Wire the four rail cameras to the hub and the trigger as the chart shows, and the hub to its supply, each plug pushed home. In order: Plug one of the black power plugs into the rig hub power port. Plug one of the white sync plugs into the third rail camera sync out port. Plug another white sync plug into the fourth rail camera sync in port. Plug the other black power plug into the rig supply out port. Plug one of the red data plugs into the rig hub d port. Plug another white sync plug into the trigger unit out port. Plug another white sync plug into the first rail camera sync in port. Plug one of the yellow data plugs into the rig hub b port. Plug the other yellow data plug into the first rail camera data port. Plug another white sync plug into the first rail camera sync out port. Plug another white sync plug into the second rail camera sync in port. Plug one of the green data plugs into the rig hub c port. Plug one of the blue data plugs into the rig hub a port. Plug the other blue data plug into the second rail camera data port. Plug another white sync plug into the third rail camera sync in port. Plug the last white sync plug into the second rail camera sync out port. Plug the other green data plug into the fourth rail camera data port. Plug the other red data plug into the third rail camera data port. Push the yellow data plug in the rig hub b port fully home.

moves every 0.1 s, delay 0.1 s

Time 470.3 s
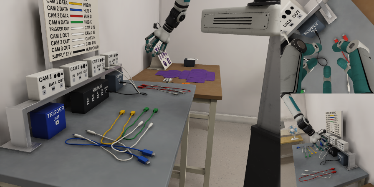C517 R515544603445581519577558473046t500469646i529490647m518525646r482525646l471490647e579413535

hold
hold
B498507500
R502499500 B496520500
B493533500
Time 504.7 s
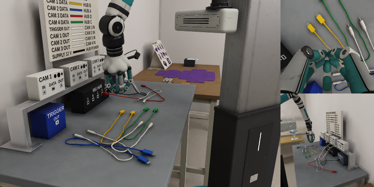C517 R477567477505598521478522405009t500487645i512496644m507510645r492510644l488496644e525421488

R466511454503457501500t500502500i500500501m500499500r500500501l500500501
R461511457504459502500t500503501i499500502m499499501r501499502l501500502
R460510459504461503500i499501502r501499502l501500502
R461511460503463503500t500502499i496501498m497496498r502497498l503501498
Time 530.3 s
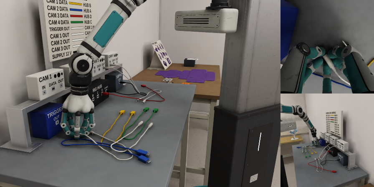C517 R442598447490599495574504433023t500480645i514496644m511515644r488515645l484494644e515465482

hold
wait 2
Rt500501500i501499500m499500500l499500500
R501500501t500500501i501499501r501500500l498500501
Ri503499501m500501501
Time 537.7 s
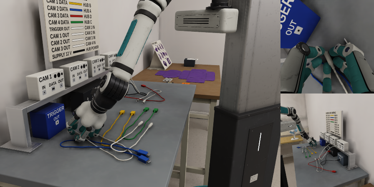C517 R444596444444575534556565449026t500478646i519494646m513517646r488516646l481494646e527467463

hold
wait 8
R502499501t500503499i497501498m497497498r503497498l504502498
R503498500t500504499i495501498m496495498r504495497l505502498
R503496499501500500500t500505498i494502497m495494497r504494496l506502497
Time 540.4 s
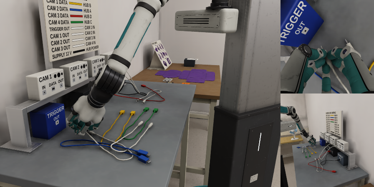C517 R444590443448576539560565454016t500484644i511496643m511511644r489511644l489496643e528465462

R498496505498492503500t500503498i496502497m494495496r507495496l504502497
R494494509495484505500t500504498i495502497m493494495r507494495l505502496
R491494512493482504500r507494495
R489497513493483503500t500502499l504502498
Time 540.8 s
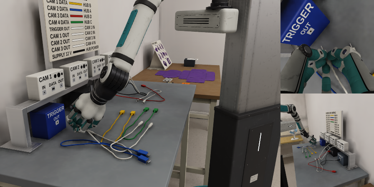C517 R442589445440575528564566460013t500486643i510496642m511510643r489510644l490496642e527460464

R488498513493485503500r507495496
R488500512495489502500
R489501510497492501500
R491502507498495501500
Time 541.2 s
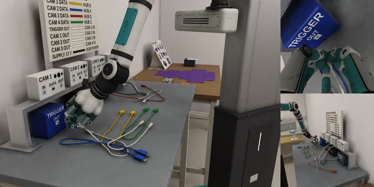C517 R437589449434575509569565467013t500486643i510496642m511510643r489510644l490496642e522454471

R495501505498498501500
R498500503
hold
hold
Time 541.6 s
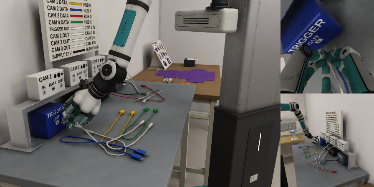C517 R434590450433574506569565468013t500486643i510496642m511510643r489510644l490496642e520454474

hold
R499499501
R496499501
R495499502500501500500
R495499502
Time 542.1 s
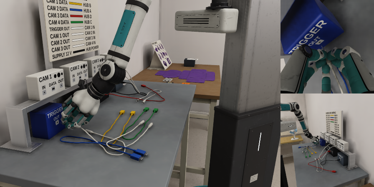C517 R433590450433574506569565468013t500486643i510496642m511510643r489510644l490496642e520455474

R497499502
R497499501
R497499502
R497499503
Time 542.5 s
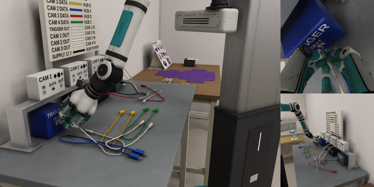C517 R431590451433574506569565468013t500486643i510496642m511510643r489510644l490496642e520456475

hold
R500499502
hold
hold
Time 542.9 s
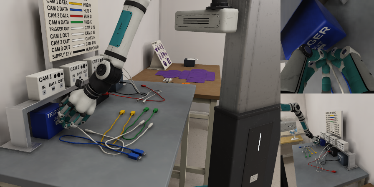C517 R430590451433574506569565468013t500486643i510496642m511510643r489510644l490496642e519456475

hold
hold
hold
R500499502t500502499r507494495l504502497
R499500502i496502497
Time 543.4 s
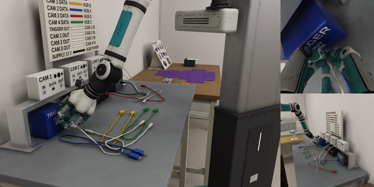C517 R430590451433574506569565468013t500486643i510496642m511510643r489510644l490496642e519456475

R498500502500500501500
R497500502500501502500
R497500502m493494495
R497500502500500502500
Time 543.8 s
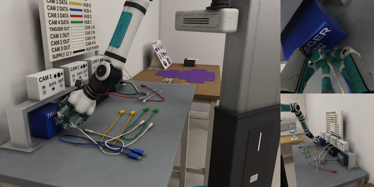C517 R430590451432573507568566467013t500487643i510497641m511510643r489510644l490497641e519457475

R497499503
R497499503501500501500
Rl504501498
Ri497501499m494496497r506496497l503501499
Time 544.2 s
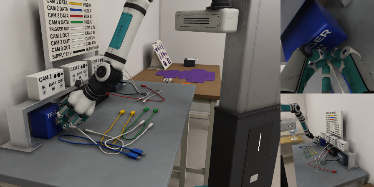C517 R429590452431572508567567468012t500487642i510497641m511510643r490510644l490497641e519458475

R500499501501500501500t500501500i499500500m498499499r502498499l501500500
R502498501502500501500t500499500i501500500m500501500r499500500l499500500
R504499500504500501500
R506499499505500501500t500499500i501500500m500500499r500501500
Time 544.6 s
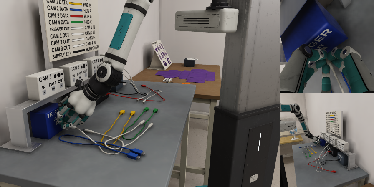C517 R429590452431571509566568470015t500486643i511497642m511511644r488511644l489497642e519458475

R509500498507500501500t500499500i501499500m500501500l499500500
R511500498509500501500t500497500i503499500m502502500r499503500l497499500
R509500498509500501500i505498501m502503501r498503500l495498501
R506500499507500501500t500497501r498503500l495498501
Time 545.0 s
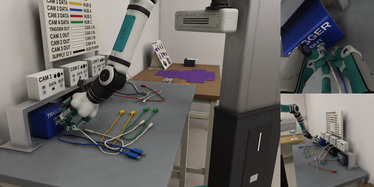C517 R432590451430569517565572478018t500484643i512496642m512513644r488512644l488496642e521460471

R503500500t500495503i507498503m501504502r498505502l493498503
Rt500494503i507498503m501505502r499505502l493498503
Rt500495502i506498503m501505502r499505502l494498503
Rt500496501i505499502l496499502
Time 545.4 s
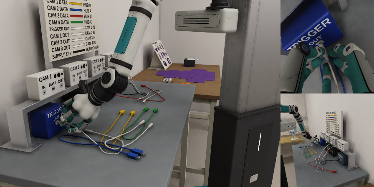C517 R433590451429568520565574481028t500478645i520493645m514517646r486517646l480493645e523461469

Rt500500501i502500502m499500501r501500501l499500502
R499498501t500504501i497501501m497497500r503497500l503501501
R497496502t500506500i495501500m496495500r504495500l505502500
R497497502t500505500i495501500l505502500
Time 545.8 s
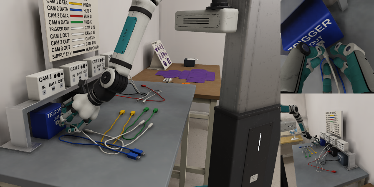C517 R433590450429568520565574481027t500478647i521493647m512518647r487518647l479493647e523461469

R497498501t500505500i494502500m497496500r503496500l505502500
R498499501t500505500m497496500r503496500l505502500
R498499502t500505500i495502500m497496500r503496500l506502500
R499499502t500505500i495502500m497495500r503495500l506502500
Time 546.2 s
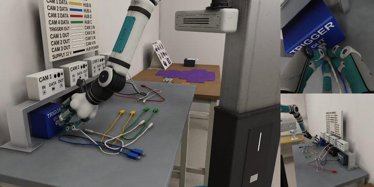C517 R431590451429568520565574481015t500485647i515495647m509513647r491513647l485495647e522461470

R499498501t500503498i495502497m497496497r503496497l505501497
R497497502t500506496i490503493m493490493r507490493l510503493
R495497503t500511493i485505489m489485488r511486488l515505489
R494497503i486504491r510486489
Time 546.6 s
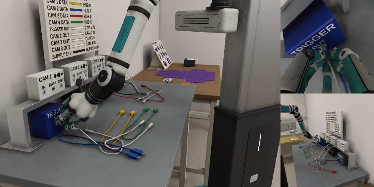C517 R431589451429568520565574481010t500488646i511497645m508511646r492511646l490497645e522462470

R492497504t500510494i487504492l513504491
R490498504
R489498505i488502493l513502492
R488498505
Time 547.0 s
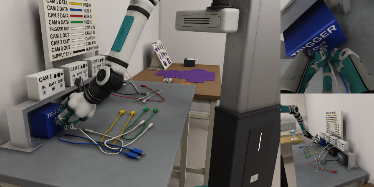C517 R430589451430568520565573481010t500490644i510498644m507512646r492511646l490498644e522462471

R488498504i486503492l513503492
R489498504
R489498504
R491499504
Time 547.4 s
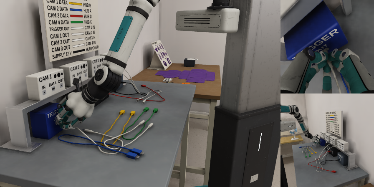C517 R428589452429568520565573481009t500492643i510501643m508513647r491511646l491501643e521463471

R494500503
R498500502
R502501502t500504497i490500494m492487491r509489492l510500494
R503500501t500502499i496500498m497496497r503496497l503501498
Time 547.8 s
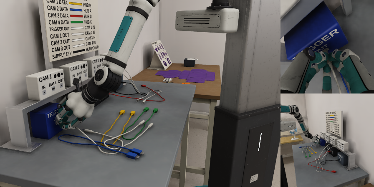C517 R428589452429568520565574481010t500492643i510501643m508513647r491511646l491500643e521463471

R504500501t500501499i500501500m500501500r500501500l500501500
R505500500t500500499i500501500l500501500
R506500500
R506499499t500501499i500501499m499500499l500501499
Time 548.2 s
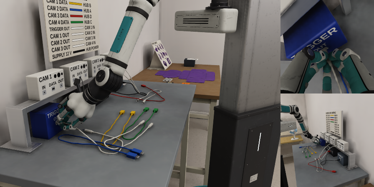C517 R429589451429567520565574481014t500490643i512500644m509514648r490514647l489500644e521462471

Rt500499499i502500499m501501499r499501499l498500499
R502499500t500494501i506498500m504504500r497504500l494498500
Rt500488502i512494501m506506500r495507500l489495502
R501499501t500487503i511493502m505506500l489494503
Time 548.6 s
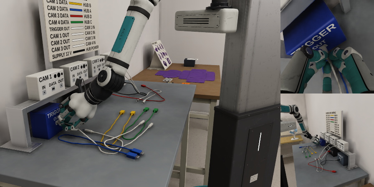C517 R430589451429568520565574481019t500487643i515499644m511516647r489516647l486499644e522462470

Ri508494502l492495502
Rt500495502l495497502
R501497501t500500501i500499501m499498500r501498500l500499501
R504488500t500500501i500499500m499498499r501498499l501500500
